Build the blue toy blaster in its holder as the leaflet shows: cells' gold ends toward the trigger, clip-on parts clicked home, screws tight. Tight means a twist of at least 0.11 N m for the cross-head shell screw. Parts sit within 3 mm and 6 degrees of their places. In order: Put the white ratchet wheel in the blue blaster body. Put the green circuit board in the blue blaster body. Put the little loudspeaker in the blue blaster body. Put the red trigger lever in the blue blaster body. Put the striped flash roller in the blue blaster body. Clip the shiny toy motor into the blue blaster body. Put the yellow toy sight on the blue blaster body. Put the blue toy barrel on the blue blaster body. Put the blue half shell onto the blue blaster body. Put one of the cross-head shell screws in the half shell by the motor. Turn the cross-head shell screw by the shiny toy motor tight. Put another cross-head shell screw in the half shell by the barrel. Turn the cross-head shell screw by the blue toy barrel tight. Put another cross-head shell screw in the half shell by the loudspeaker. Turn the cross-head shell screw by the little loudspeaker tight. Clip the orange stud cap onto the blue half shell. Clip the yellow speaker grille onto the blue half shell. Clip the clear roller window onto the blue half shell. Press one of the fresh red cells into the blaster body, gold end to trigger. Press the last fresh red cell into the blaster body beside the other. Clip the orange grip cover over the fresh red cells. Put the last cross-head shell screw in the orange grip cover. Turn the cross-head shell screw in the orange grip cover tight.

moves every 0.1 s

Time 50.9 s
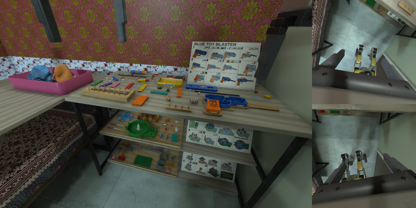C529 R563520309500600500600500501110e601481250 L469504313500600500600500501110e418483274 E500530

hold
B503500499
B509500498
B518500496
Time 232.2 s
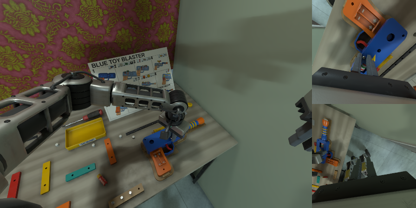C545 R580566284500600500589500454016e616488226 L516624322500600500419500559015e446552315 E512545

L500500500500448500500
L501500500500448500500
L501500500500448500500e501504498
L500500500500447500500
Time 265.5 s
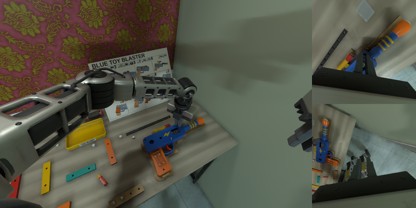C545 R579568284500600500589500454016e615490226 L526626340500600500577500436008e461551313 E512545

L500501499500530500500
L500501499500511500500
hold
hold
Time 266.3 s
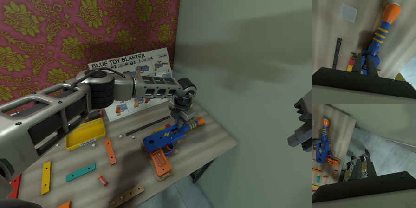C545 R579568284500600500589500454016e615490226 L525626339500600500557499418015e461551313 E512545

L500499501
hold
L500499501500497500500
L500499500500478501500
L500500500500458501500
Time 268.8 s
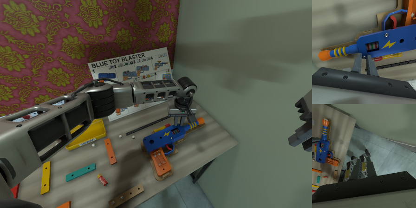C545 R580566284500600500589500454016e616488226 L526624340500600500401500489015e461557311 E512545

L500501500500447500500
L500500500500448500500
L499500500500448500500
L500500500500448500500
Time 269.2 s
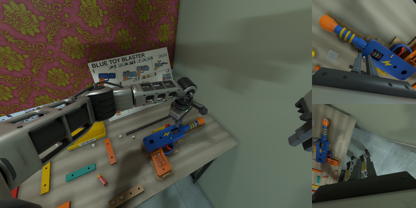C545 R580566284500600500589500454016e616488226 L526624340500600500439500421015e461559310 E512545

L500500500500448500500
L500500500500451500500
L500500500500469500500e502506496
hold
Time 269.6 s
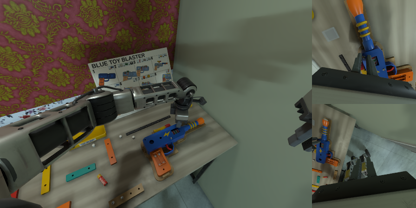C545 R579568284500600500589500454016e615490225 L526625340500600500491500400015e460563309 E512545

L500500500
hold
L500500500500500500496
hold
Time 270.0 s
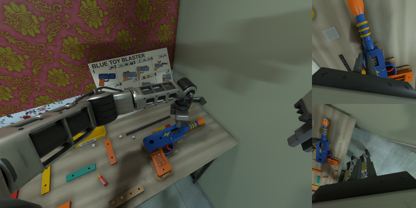C545 R579568284500600500589500454016e615490226 L526626340500600500491500400011e461563309 E512545

L500500500500500500497
hold
hold
hold
L500501500500504500497
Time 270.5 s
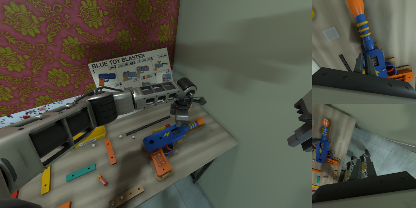C545 R579568284500600500589500454016e615490226 L526626340500600500490500400008e461563309 E512545

L500501500500522500500
L500501500500542500500
L500501500500551500500
L500501500500552500500
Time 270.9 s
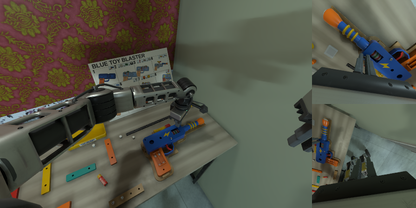C545 R579568284500600500589500454016e615490226 L526626340500600500434500425008e460562310 E512545

L500500500500552500500
L500500500500553500500
L500500500500553500500
L500500501500552500500
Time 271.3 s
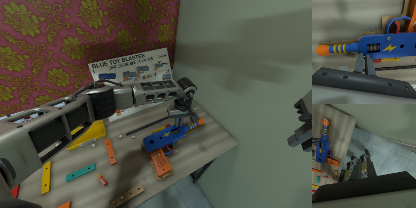C545 R579568284500600500589500454016e615490226 L526626339500600500400500494008e460559311 E512545

L501500501501552500500
L501500501501552500500
L501500501500553500500
L501501500500553500500
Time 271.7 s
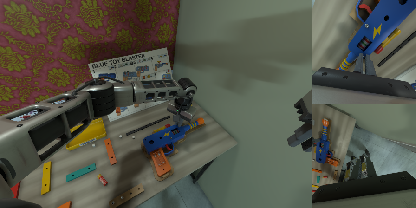C545 R579568284500600500589500454016e615490226 L526626340499600500426500568008e461557312 E512545

L501501500500552499500
L501501500500552499500
L501501500500553500500
L501501500500553500500
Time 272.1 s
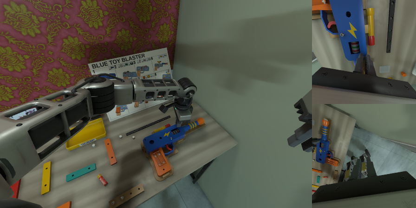C545 R579568284500600500589500454016e615490226 L525626340500600500497500600008e461555312 E512545

L501501500500552500500
L501500499500552499500
L501500499500553499500
L500500499500553500500
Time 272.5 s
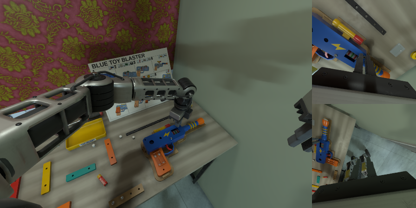C545 R579568284500600500589500454016e615490226 L525626340500600500569500572008e461553313 E512545

L500500499500552500500
L501500499499552500500
L501500499499553500500
L501500499500553500500
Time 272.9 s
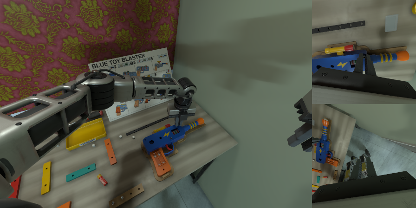C545 R579568284500600500589500454016e615490226 L525626340500600500600500501008e461552313 E512545

L501500499500552500500
L500500499500552500500
L501500499500553500500
L501500499500549500500
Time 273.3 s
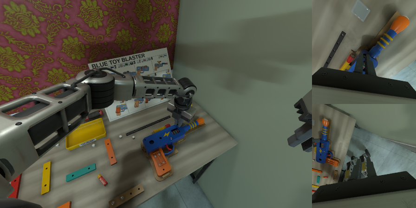C545 R579568284500600500589500454016e615490226 L525626340500600500571500429008e461551313 E512545

L501500499500530500500
L501500499500511500500
hold
hold
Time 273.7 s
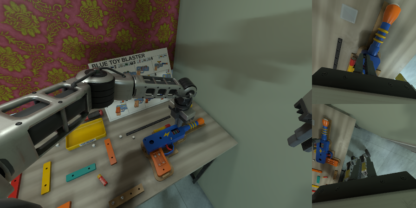C545 R579568284500600500589500454016e615490226 L526626340500600500557500418008e461550313 E512545

L500500499500499500507
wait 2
L500500501
L500500501
hold
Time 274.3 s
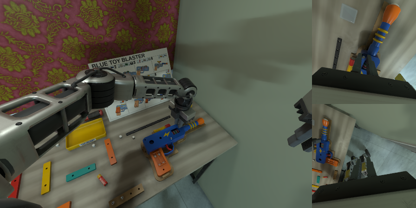C545 R579568284500600500589500454016e615490226 L526626339500600500557500418015e461550313 E512545

L500501501500496500500
L499501501500478500500
L500500500500459500500
L500500500500450500500
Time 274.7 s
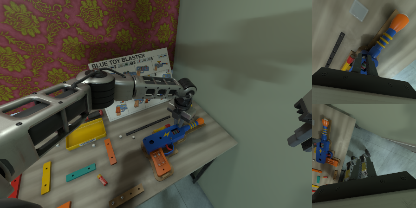C545 R579568284500600500589500454016e615490226 L526626340500600500580500441015e461551313 E512545

L500500500500447500500
L500500500500447500500
L500500500500448500500
L500500500500448500500
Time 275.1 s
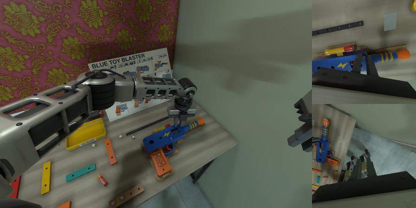C545 R579568284500600500589500454016e615490226 L526626340500600500599500516015e462552313 E512545

L500500500500447500500e498507499
L500500500500447500500e498507499
L500500500500448500500e499504499
L500500500500448500500
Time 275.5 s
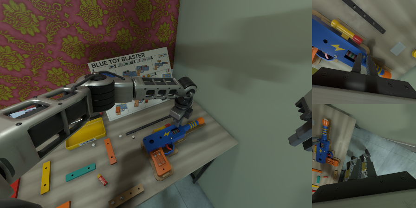C545 R580566284500600500589500454016e616488226 L526624340500600500557500582015e462552313 E512545

L500500500500448500500
L500500500500448500500
L500500500501447500500
L500500500501447500500
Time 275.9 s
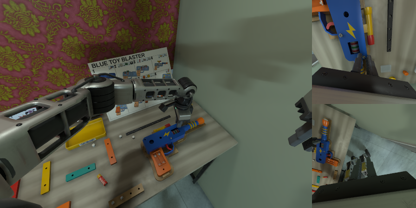C545 R580566284500600500589500454016e616488226 L526624340500600500481500598015e461553312 E512545

L500500500500448500500
L500501500500448500500
L500501500500448500500
L500500500500448500500
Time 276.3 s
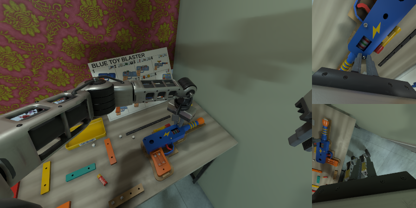C545 R580566284500600500589500454016e616488226 L526624340500600500417500555015e461555312 E512545

L500500500500447500500
L500500500500447500500
L500500500500448500500
L500500500500448500500
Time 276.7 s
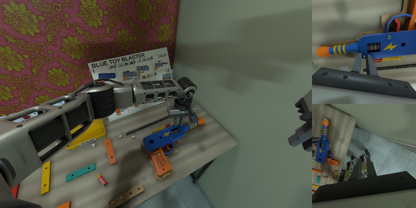C545 R580566284500600500589500454016e616488226 L526624340500600500402500479015e461557311 E512545

L500500500500448500500
L500500500500448500500
L500500499500447500500
L501500499500447500500e502508495
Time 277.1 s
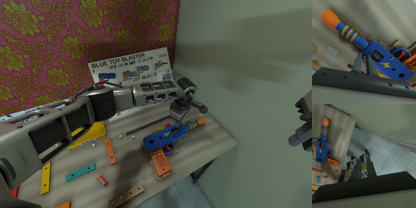C545 R580566284500600500589500454016e616488226 L526624340500600500447500415015e461559310 E512545

L501500500500451500500e503508495
L500501500500470501500
L500500500500490500500
hold
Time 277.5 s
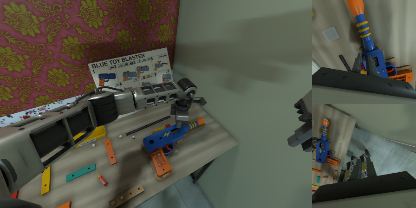C545 R579568284500600500589500454016e615490226 L526626340500600500491500400015e461563309 E512545

L500500500500500500500
L500500500500500500496
L500500500
hold
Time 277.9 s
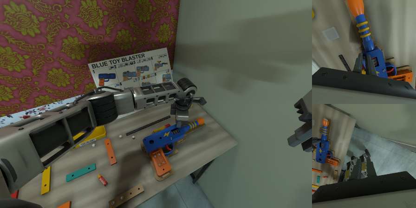C545 R579568284500600500589500454016e615490226 L526626340500600500491500400011e461563309 E512545

L500500500500500500497
hold
hold
hold
L500501500500500500497
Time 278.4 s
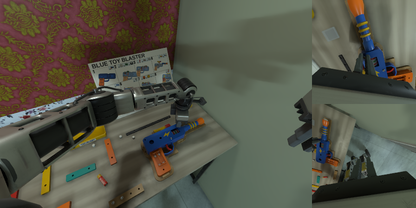C545 R579568284500600500589500454016e615490226 L526626340500600500491500400008e461563309 E512545

L500501500500504500500
L500501500500523500500
L500501500500542500500
L499501500500551500500
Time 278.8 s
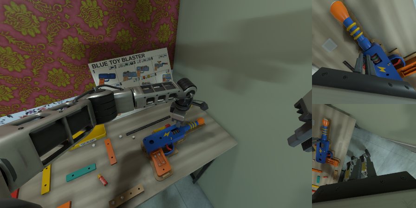C545 R579568284500600500589500454016e615490226 L526626340500600500451500413008e461562309 E512545

L500501501500552500500
L500500501500552500500
L500500501500553500500
L500501501501553500500
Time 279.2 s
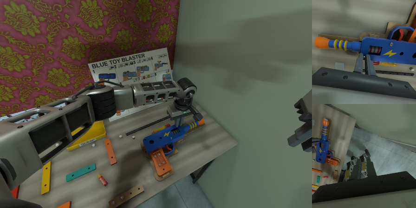C545 R579568284500600500589500454016e615490226 L526626339500600499403500475008e461559311 E512545

L500501501501552500500
L500500501500552500500
L501500501500552500500
L501500501500552500500
